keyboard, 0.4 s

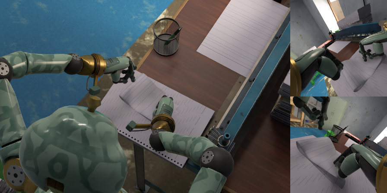R 27 1275 557, -19 92 35, 46 -23 86, 0, tips 18 37 67, 15 40 104, 5 36 62. L -52 1212 618, 38 92 -14, -77 22 -60, 0, tips 21 -38 69, 14 -43 105, 5 -37 63. Camera 1309, -1 91 42, 100 1 0

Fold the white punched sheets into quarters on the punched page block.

R> r3 L> a12 f19 s14 thumb -1 1 0 index 0 1 0
